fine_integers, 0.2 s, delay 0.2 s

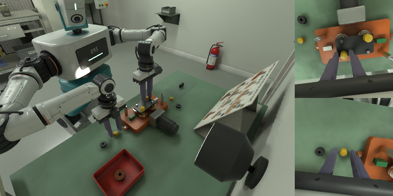R 363 -195 28, 0 0 -100, 29 96 0, 38. L 415 26 84, 0 0 -100, -29 -96 0, 31. Base. Camera 692 -508 575, -35 69 -64, 89 45 -1
36312,-19467,2769,4582,31068,33,3788,41522,2624,8434,-31072,4565,-65,3135,0,0,0

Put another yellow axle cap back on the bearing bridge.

36275,-19557,1492,4590,31058,42,3788,41545,2569,9229,-31068,4563,-65,3788,-1,1,4
